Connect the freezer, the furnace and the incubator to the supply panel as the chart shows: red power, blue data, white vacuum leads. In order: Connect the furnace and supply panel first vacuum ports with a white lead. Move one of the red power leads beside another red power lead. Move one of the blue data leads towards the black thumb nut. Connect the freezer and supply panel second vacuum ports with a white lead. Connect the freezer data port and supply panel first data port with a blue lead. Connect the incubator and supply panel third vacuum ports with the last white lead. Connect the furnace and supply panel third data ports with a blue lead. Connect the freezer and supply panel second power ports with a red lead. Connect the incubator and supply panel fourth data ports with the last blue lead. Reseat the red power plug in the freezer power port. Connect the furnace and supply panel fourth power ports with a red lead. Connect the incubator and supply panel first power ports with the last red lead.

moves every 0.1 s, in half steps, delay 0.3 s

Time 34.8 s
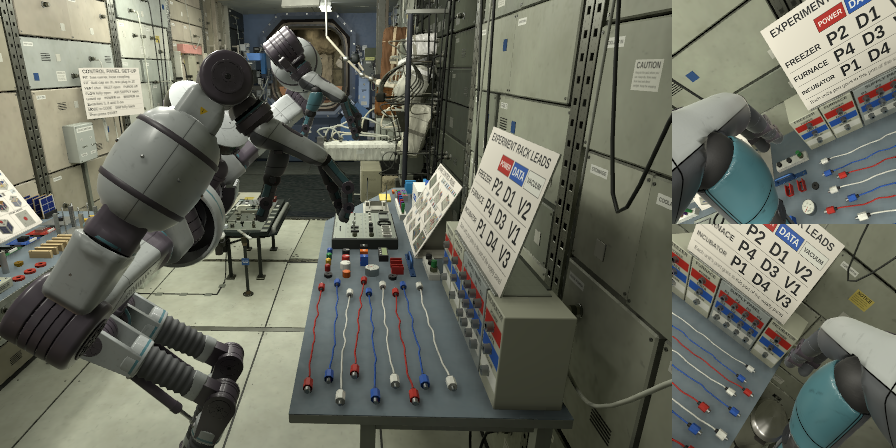C520 R484564443500600500600500508119t521486652i530630654m506630655e393594403 L497547567500600501400500491119t521514652i530370654m506370654e475526674

hold
B499499499
B496495498
B491489496
B486483494
B482478491
B478473489
B475469488
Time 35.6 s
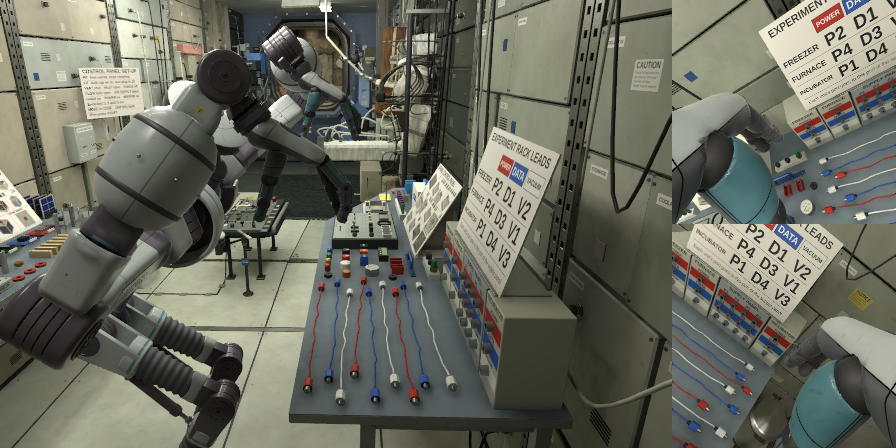C520 R483564441500600499600500508119t521486652i530630654m506630655e391594401 L496547565499600501400499492119t521514652i530370654m506370654e475526671

B472466487
B470464486
B468462485
B467461485
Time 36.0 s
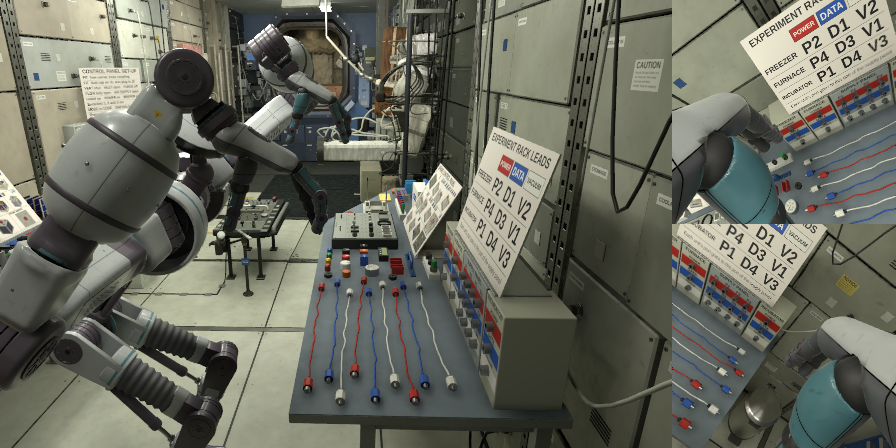C520 R471564427500600500600500505119t521486652i530630654m506630655e379594389 L488547550500600501400500494119t521514652i530370654m506370654e470526658

B467461484
B468462485
B470464485
B472466487
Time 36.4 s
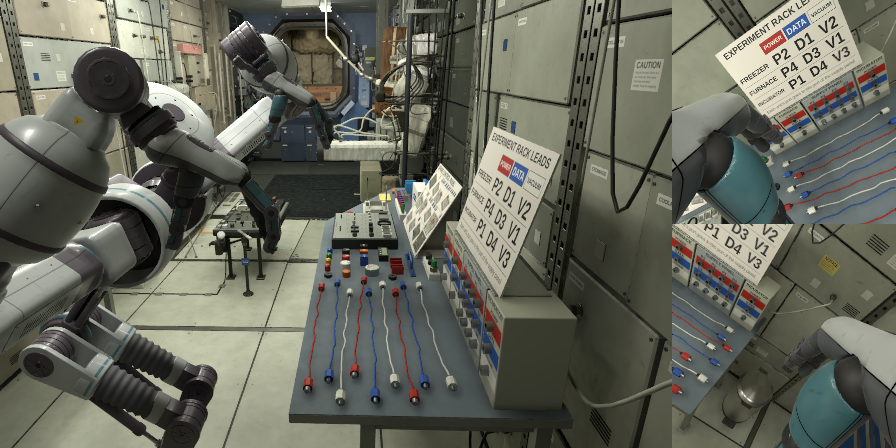C520 R454564406500600500600500501119t521486652i530630654m506630655e360594373 L475547529500600501400500498119t521514652i530370654m506370654e462526637

B474469488
B477473489
B481477491
B486482493
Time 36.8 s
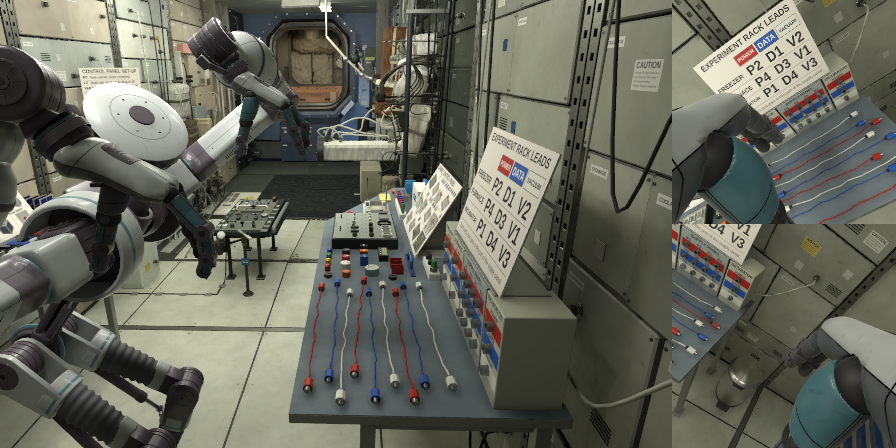C520 R435564387500600500600500497119t521486652i530630654m506630655e341594358 L462547509500600501400500503119t521514652i530370654m506370654e454526618

B490488495
B495494497
hold
hold
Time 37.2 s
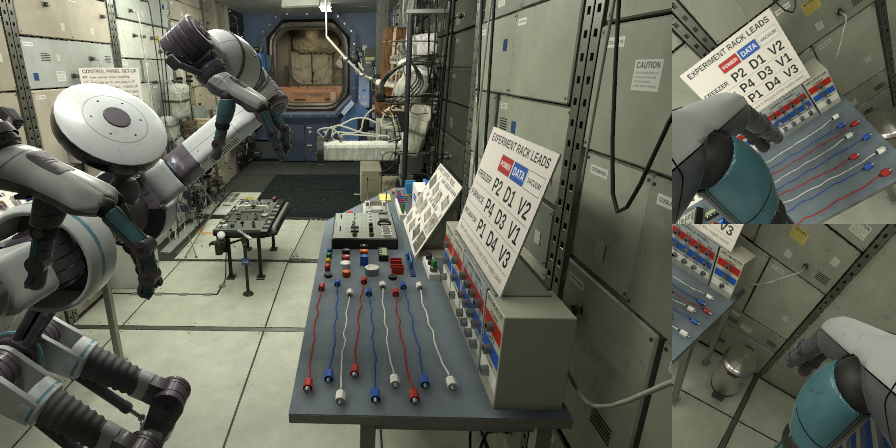C520 R423564375501600500600499494119t521486652i530630654m506630655e328594349 L453547496500600501400500505119t521514652i530370654m506370654e447525605

hold
hold
hold
hold
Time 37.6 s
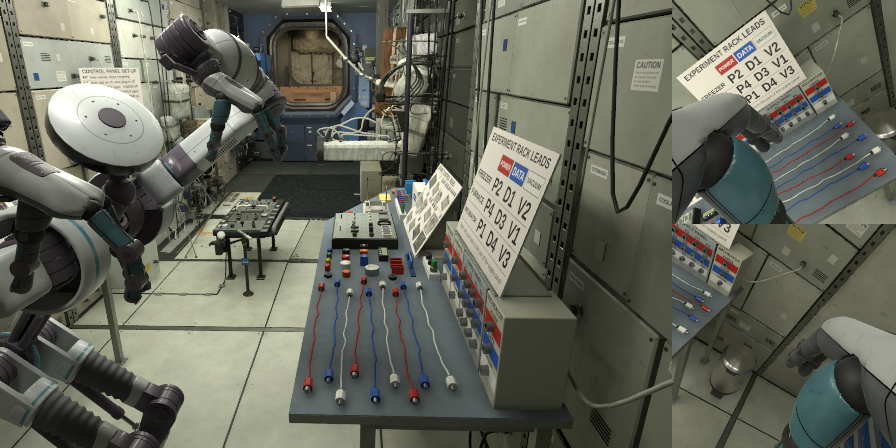C520 R421564374500600500600500494119t521486652i530630654m506630655e326594347 L452547494500600501400500506119t521514652i530370654m506370654e446525603

hold
hold
R500498500 L500498500
R498492501e512502498 L498490501e510504493
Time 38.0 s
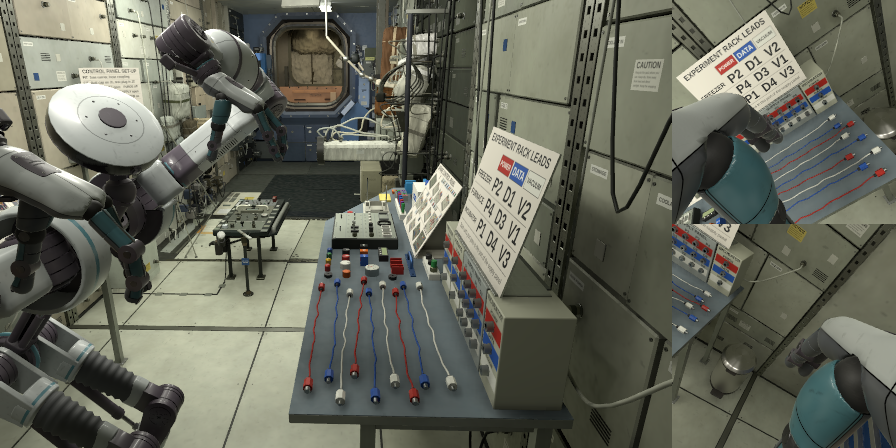C520 R421564373500600500600500494119t521486652i530630654m506630655e326594347 L452547494500600501400500506119t521514652i530370654m506370654e447526603

R497478499e523496495 L497478499e519504486
R498462501e528484495 L497464499e520494483
R500452500500500500500e528470495 L498452501e515484482
R498440501e530462495 L498442501e510474484
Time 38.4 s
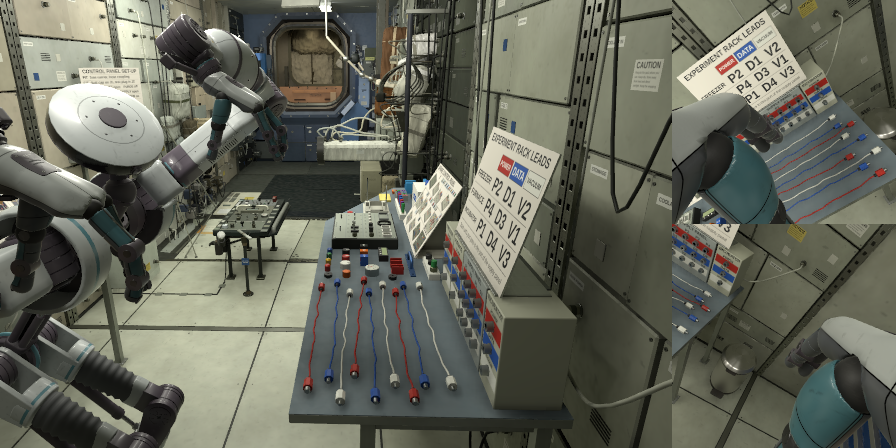C520 R421563373500600500600500493119t521486652i530630654m506630655e327594347 L451546494500600501400500506119t521514652i530370654m506370654e447526603

R498442501e524458496 L498444501e503468489
R500452500e514460498 L500452500e498464494
R500460500e506462500 L500460500e496462499
R500454500e508460499 L500456500499500498500e494460500
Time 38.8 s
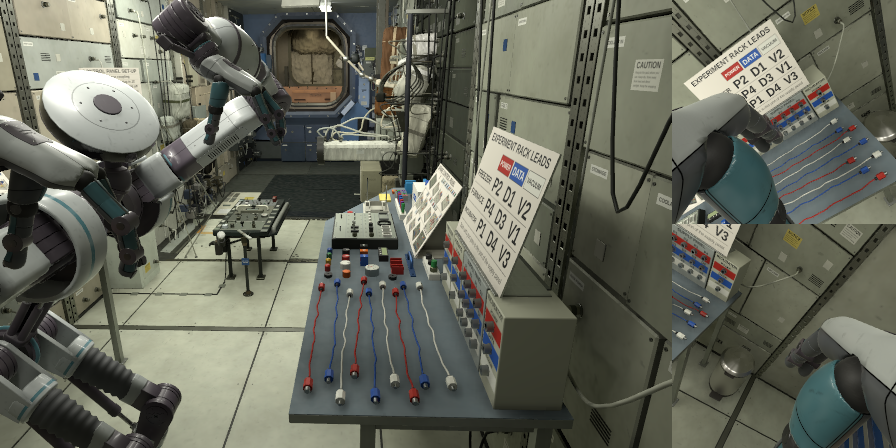C520 R421554373501600500600499493119t521486652i530630654m506630655e332589346 L451537494500600501400500506119t521514652i530370654m506370654e450523599

R501456502e506460500 L500456500e494460500
R501458502e504462499 L500458500e496460499
R500458500e502460499 L500458500e496458499
R500450500e506454500 L500452500e493456498
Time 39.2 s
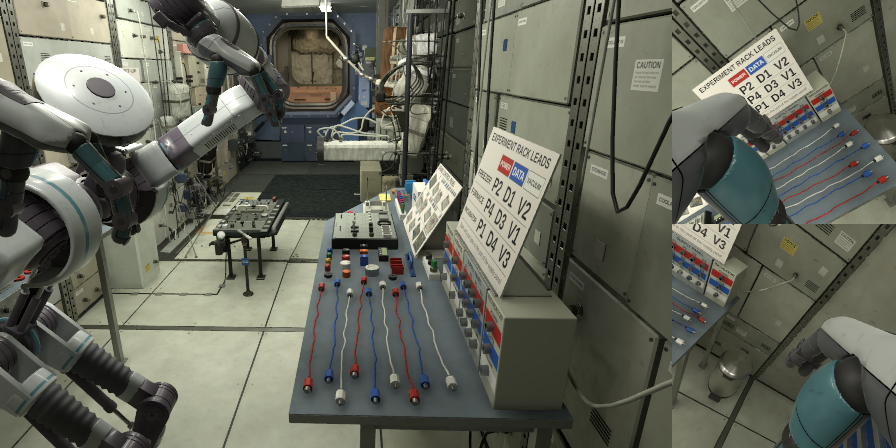C520 R421544373501600500600499494119t521486652i530630654m506630655e335581346 L451528494500600501400500506119t521514652i530370654m506370654e449515599

R500454500e506458500 L502454499e493458498
R500460500e504462501 L502460499e496462499
R501468497e500466500 L502468499e498464501
R504478499e500474500 L504478499501500502500e499472503
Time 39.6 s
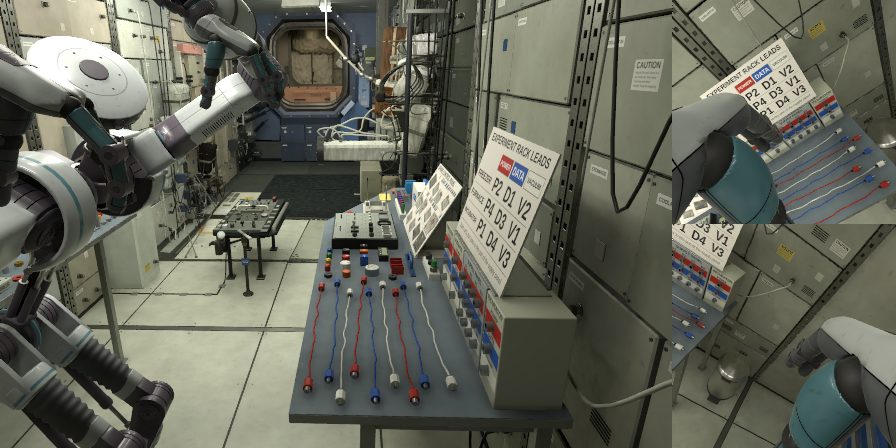C520 R421535374501600500600499494119t521486652i530630654m506630655e336572345 L451518494500600501400500506119t521514652i530370654m506370654e448507599

Re504490501 L504492501e501488502
R502500499
hold
hold
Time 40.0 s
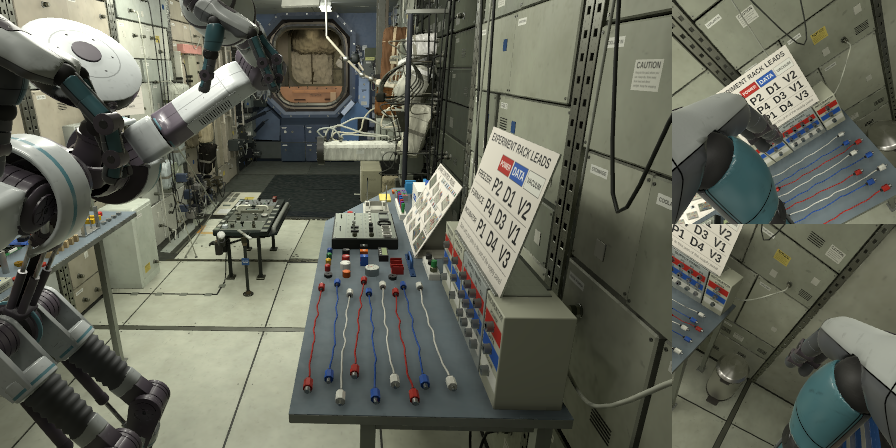C520 R421528373501600500600499494119t521486652i530630654m506630655e336565345 L451511494500600501400500506119t521514652i530370654m506370654e448500599

hold
hold
Lm500501500
Li498500500m500518500
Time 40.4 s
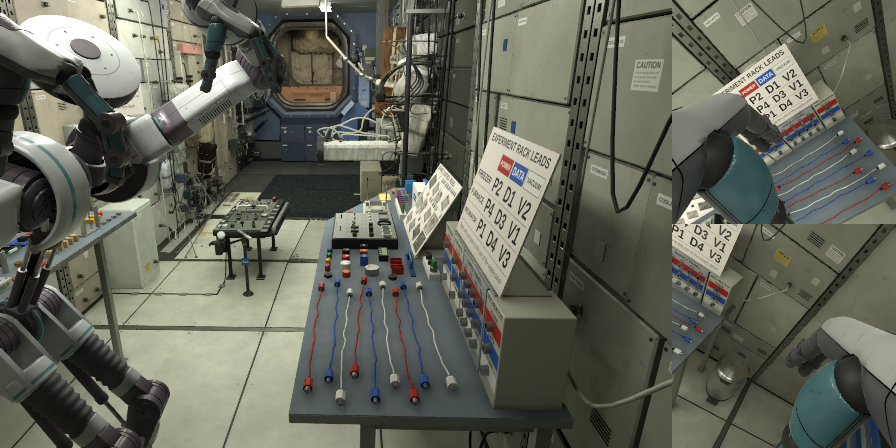C520 R422528373501600500600500494119t521486652i530630654m506630655e337566345 L452512494499600501400499506119t521514652i530370654m506370654e448500599

Li495500500m501556481
Li493500499m502567457
Li494500499m502553443
Lm502523457
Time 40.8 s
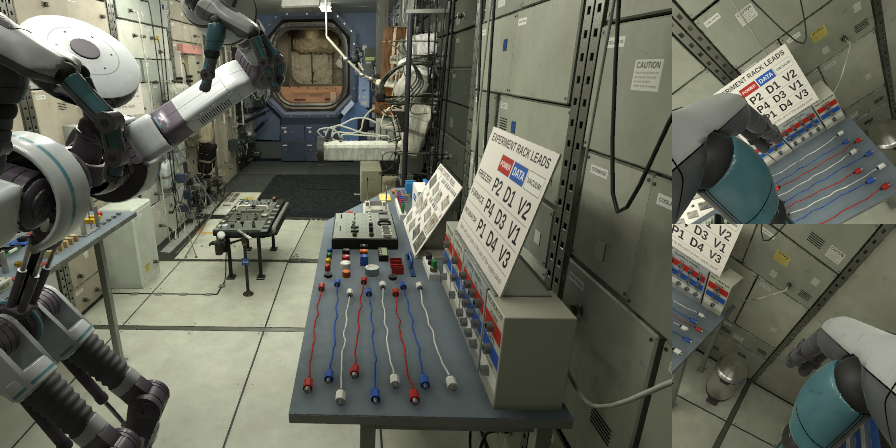C520 R421528373501600500600499494119t521486652i530630654m506630655e337565345 L452512494500600501400500506119t521514652i530370654m506374655e448500599

hold
Lm500502493
hold
Lm500500499
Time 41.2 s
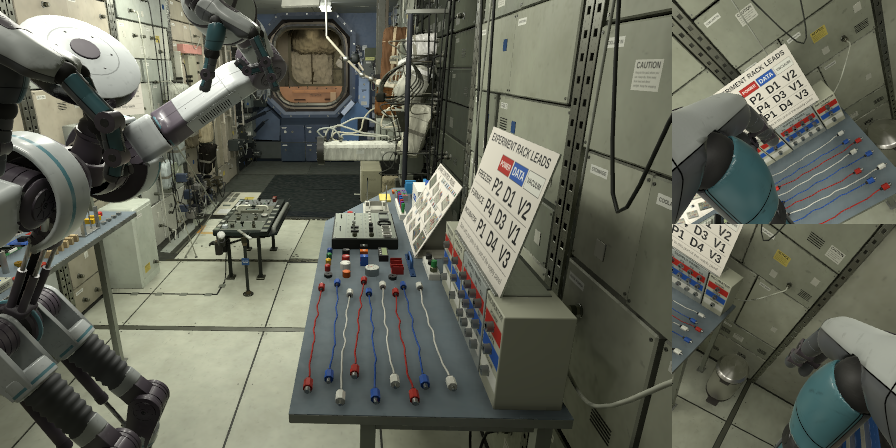C520 R421528373501600500600499494119t521486652i530630654m506630655e337565345 L452512494500600501400500506086t521514652i522371653m508444600e448500599

Ri498500500m500488500
Ri495500500m500458491
Ri493500499m501433464
Ri494500499m503440445
Rm501467454
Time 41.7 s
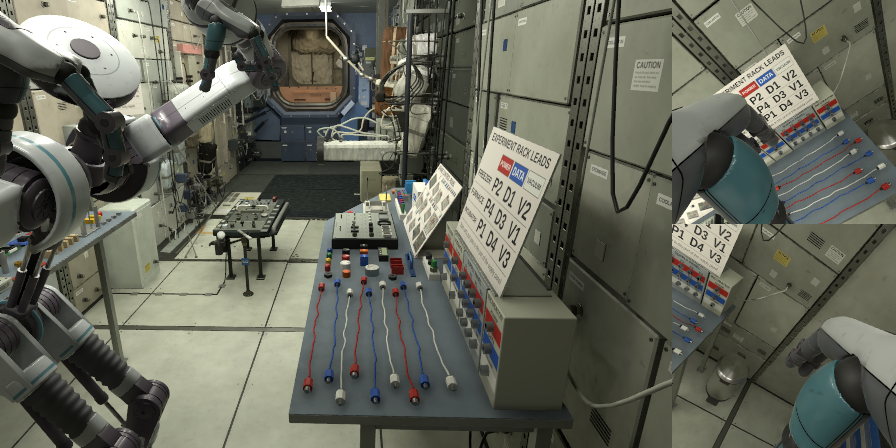C520 R421528373501600500600499494119t521486652i530630654m506628655e337565345 L452512494500600501400500506085t522514652i522371653m508446593e448500599

Rm500490474
Rm501497491
Rm501499494
Rm501500496
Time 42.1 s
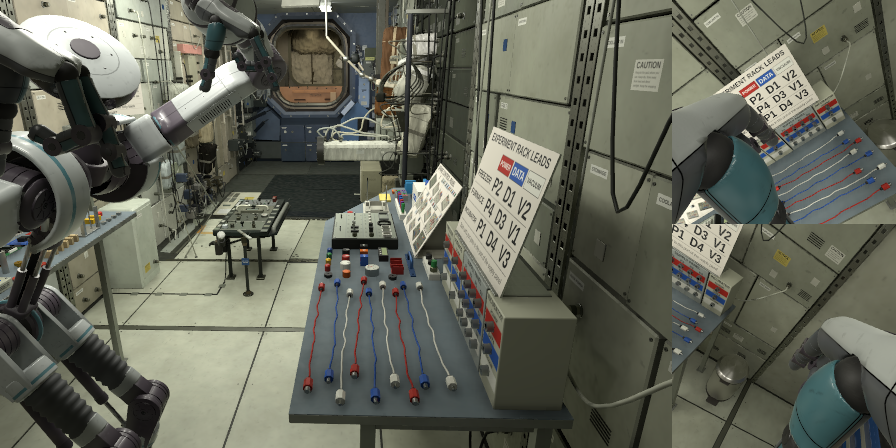C520 R421528373501600500600499494086t521486652i523629653m508557604e337565345 L452512494500600501400500506085t522514652i522371653m508446593e448500599

hold
hold
hold
hold
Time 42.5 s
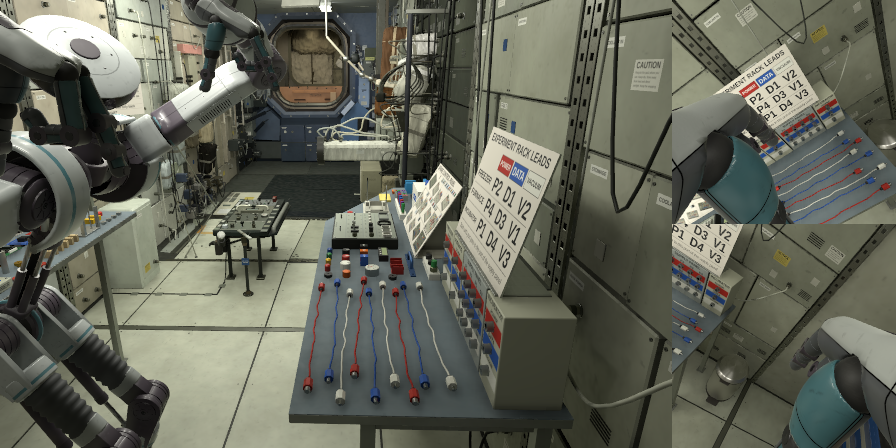C520 R421528373501600500600499494085t521486652i522629653m509554594e337565345 L452511494500600501400500506085t522514652i522371653m508446593e448500599

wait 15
R507524502499500496500t500502501i499490502 L508514506500504500500t500498501i499510502e492498521
R513552502499498490500t500506501i499487502 L518530515498506501500t500494501i500513502e484498547
R520582504500498485500t500509501i500485501 L528546527497510499500t500491501i500515501e476500571
R525596507500498481500t500511501i500488500 L534554533496512499500t500489501i500512500e482516575
R531604511500498479500t500511501i500489500 L537564537496512499500t500489501i500511500e497542570
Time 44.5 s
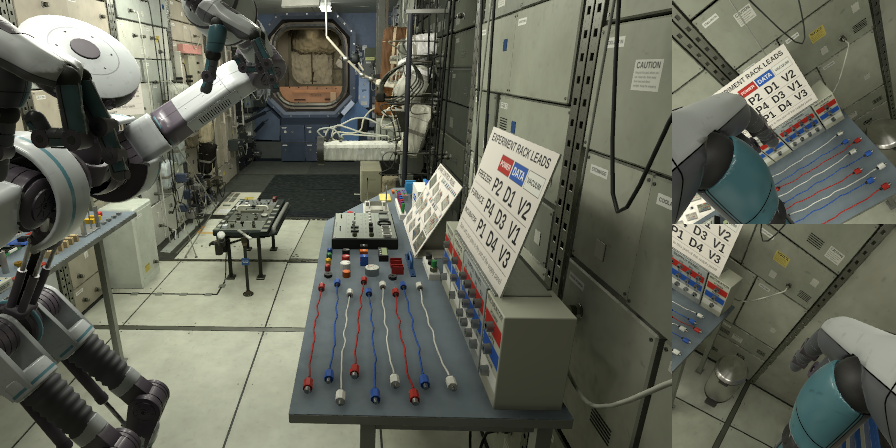C520 R422531373502600500600498494082t521487652i521624654m509555593e336567345 L453513495500600501400499507082t522513652i521376654m508446593e447500600

R535606512502496479500i500490500 L539570538496512501500i500510500e507562563
R538606515502496480500t500504498i500489500 L541572537498510501500t500496498i500511500
R541606516502498480500t500506499i500489500 L542572539500510500500t500494499i500511500
R545600521502498480500t500509499i500489500 L541572542501510497500t500491499i500511500
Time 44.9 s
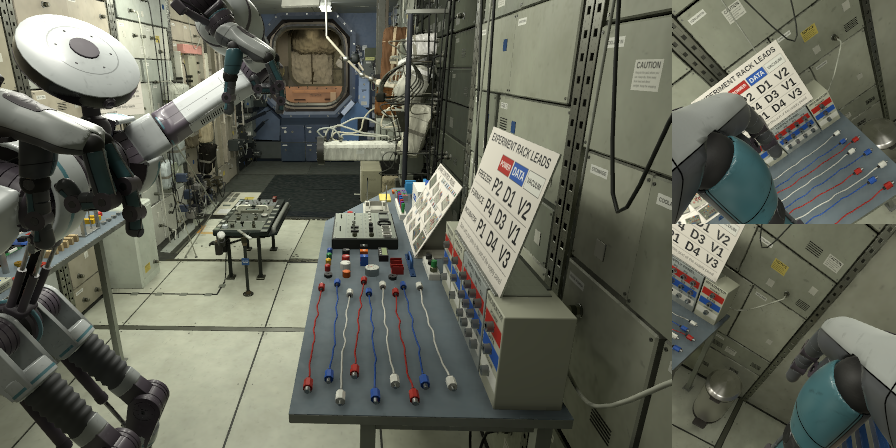C520 R428550375515599499599485495060t522500654i521608654m509555593e330586348 L459525501500600499401500515060t522500654i522392654m508446593e444503614

R546598525503498482500t500510500i501489500 L539574544503508497500t499490500i500511500
R549596528501498485500t500511500i501489500 L539578544504508499500t500489500i501511500e494556548
R552596532501498485500t500511500i501496500 L539582544506506498500t500489500i500504500e491552549
R557592532501500485500t499512500i500496500 L542582545508506498500t500488500i500504500e489552550
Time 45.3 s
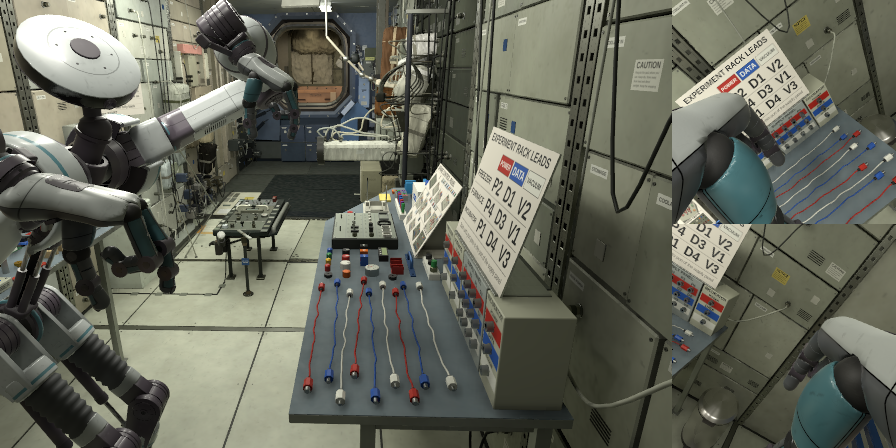C520 R437570379528596501596473497046t522508653i521594654m509555593e323606355 L467539509500600499402501522046t522492653i522406654m508446593e446516625

R558590536502500487500t500511500 L540584546508504498500t500489500i500502500e489552544
R561586541501500489500t500510500 L540586546510502499500t500490500e489548539
R563584547499500492500t501502500i501496500 L538590547512502498500t500498500i500504500
R564578549t501513497i502483496m500500497 L538590547514502498500t501487497i502517496m500500497
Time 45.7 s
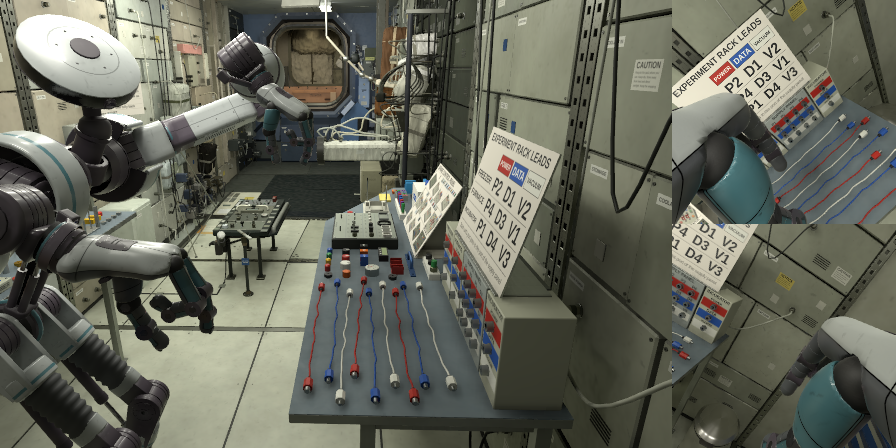C520 R449589385536593502593464497029t521521653i522587654m509555593e319618362 L475556518501600504404500526029t521479653i522413654m508446593e444527635

R567574552499502496500t500501500i500500501m499500500 L541590548513500496500t500499500i500501500m500500499
R568570556497502497500t499502501i499504501m500500501e545508496 L540592546515498495500t500498501m500500501e491540524
R567568558494502500500e559508494 L538596547515498495500t500494500i500502500m500500499e492536520
R566564561490502503500 L537596545518498496500t500500501i500496501m500500501
